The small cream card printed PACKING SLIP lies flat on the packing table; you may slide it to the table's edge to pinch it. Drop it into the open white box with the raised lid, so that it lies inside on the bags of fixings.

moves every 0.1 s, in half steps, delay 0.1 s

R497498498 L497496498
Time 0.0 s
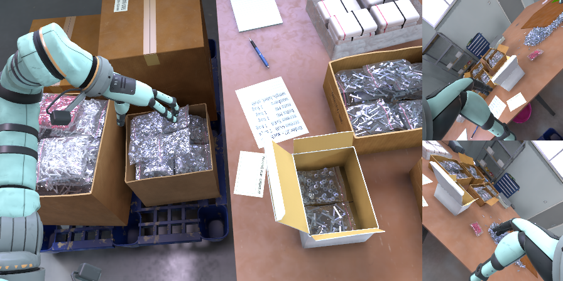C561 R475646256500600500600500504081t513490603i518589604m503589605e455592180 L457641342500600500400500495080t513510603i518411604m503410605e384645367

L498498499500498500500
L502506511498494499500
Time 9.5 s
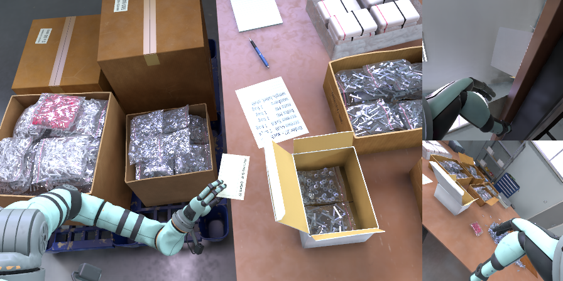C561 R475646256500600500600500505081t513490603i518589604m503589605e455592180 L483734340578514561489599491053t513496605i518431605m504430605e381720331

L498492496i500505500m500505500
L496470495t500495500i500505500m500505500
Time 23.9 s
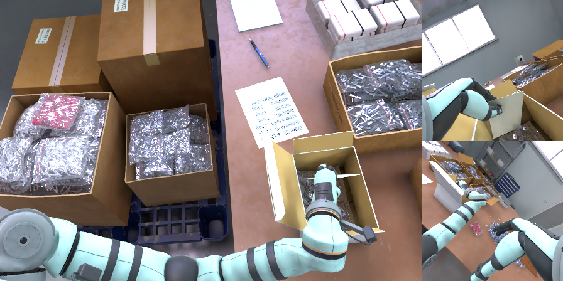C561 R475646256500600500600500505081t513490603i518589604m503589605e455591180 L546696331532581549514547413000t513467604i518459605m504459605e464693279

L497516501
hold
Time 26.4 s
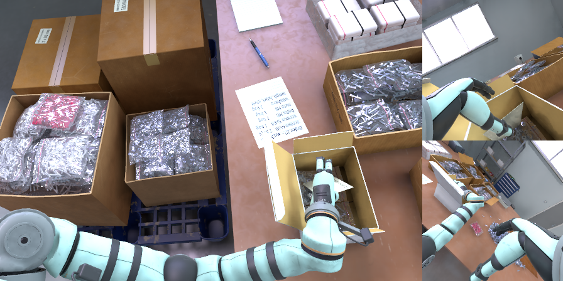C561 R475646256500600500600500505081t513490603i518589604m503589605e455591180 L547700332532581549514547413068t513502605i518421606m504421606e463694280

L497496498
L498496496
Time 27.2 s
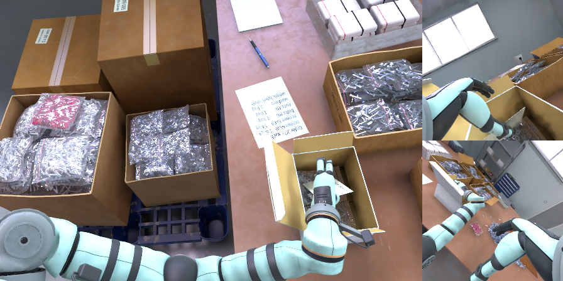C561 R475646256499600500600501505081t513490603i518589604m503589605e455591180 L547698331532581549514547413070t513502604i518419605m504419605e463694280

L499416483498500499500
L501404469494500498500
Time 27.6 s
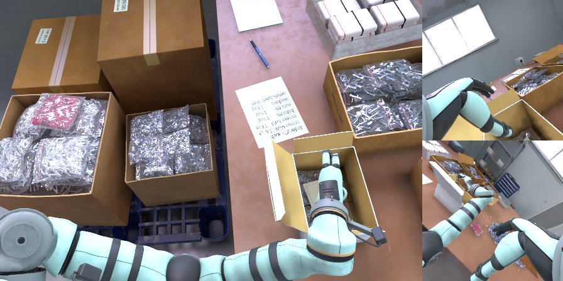C561 R475646256500600500600500504081t513490603i518589604m503589605e455591180 L547682326533582547514545412070t513502604i518419605m504419605e467687278

L501422443487500499500e522436483
L501434451487500499500e517442485
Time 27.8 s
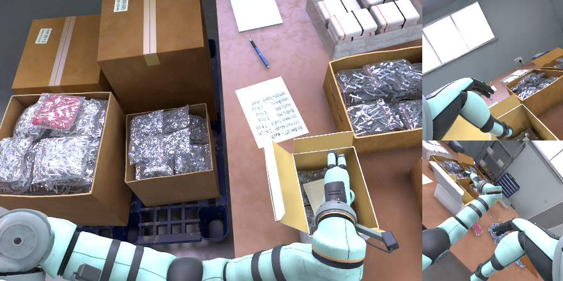C561 R475646256500600500600500505081t513490603i518589604m503589605e455591180 L547673320533584543514541410070t513502604i518419605m504419605e469680276

L501452465491500499500e511452486
L500472478496500500500
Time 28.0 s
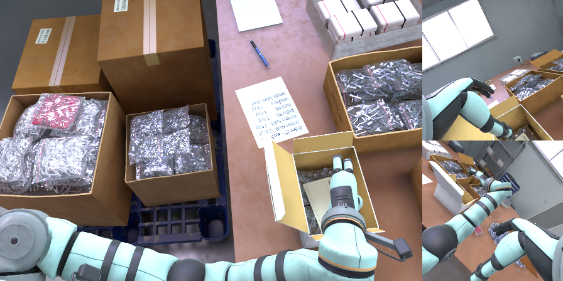C561 R475646256500600500600500505081t513490603i518589604m503589605e455591180 L548665315533586539514536408070t513502604i518419605m504419605e471674274

hold
L497494498
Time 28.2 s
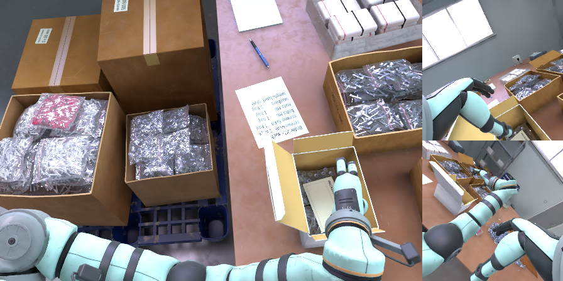C561 R475646256500600500600500505081t513490603i518589604m503589605e454591180 L548662312533586538514535407070t513502604i518419605m504419605e472671272

L497496501
hold
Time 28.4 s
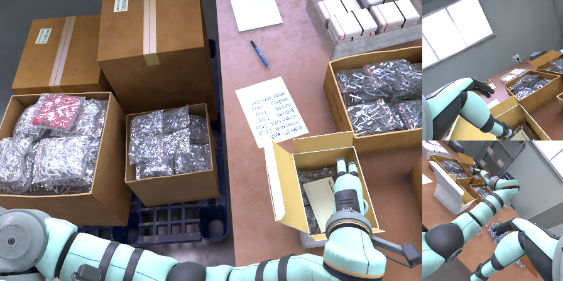C561 R475646256499600500600501505081t513490603i518589604m503589605e455591180 L548662312533587537514535407070t513502604i518419605m504419605e472671272

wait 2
L496498500
hold
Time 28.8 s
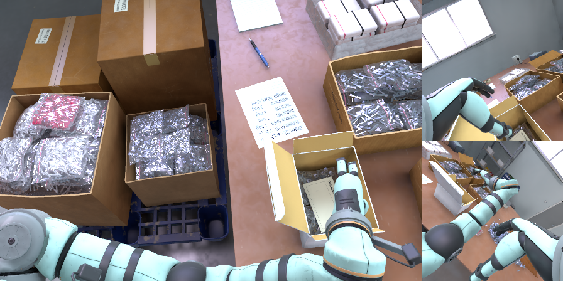C561 R475646256500600500600500504081t513490603i518589604m503589605e455591180 L548662312533587537514535407070t513502604i518419605m504419605e472671272

hold
hold
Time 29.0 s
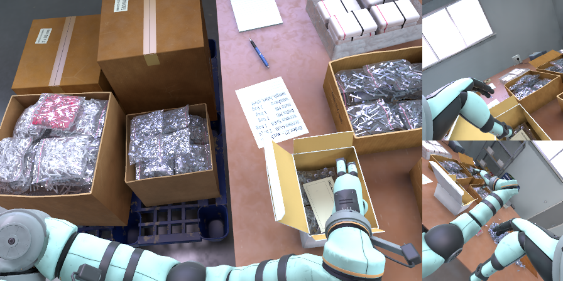C561 R475646256500600500600500504081t513490603i518589604m503589605e455591180 L548662312533587537514535407070t513502604i518419605m504419605e472671272

hold
hold
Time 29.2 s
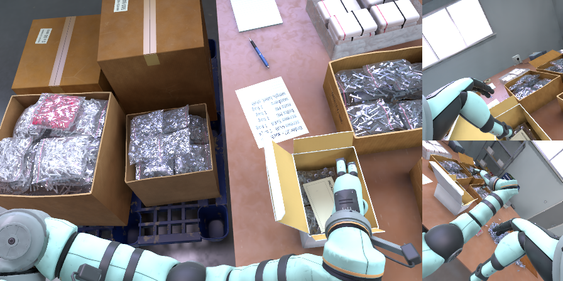C561 R475646256500600500600500504081t513490603i518589604m503589605e455591180 L548662312533587537514535407070t513502604i518419605m504419605e472671272

hold
hold
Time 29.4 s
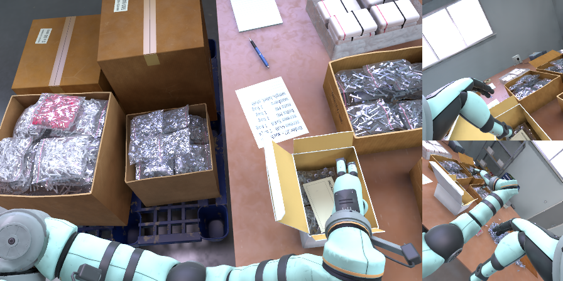C561 R475646256500600500600500505081t513490603i518589604m503589605e455591180 L548662312533587537514535407070t513502604i518419605m504419605e472671272

hold
hold
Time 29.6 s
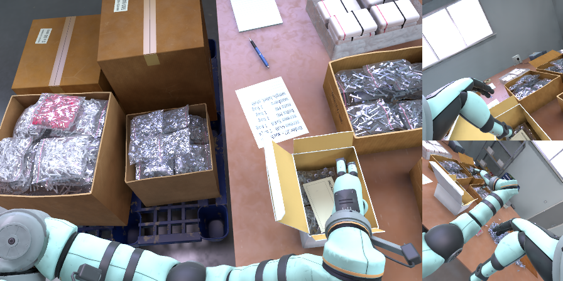C561 R475646256500600500600500505081t513490603i518589604m503589605e455591180 L548662312533587537514535407070t513502604i518419605m504419605e472671272

done
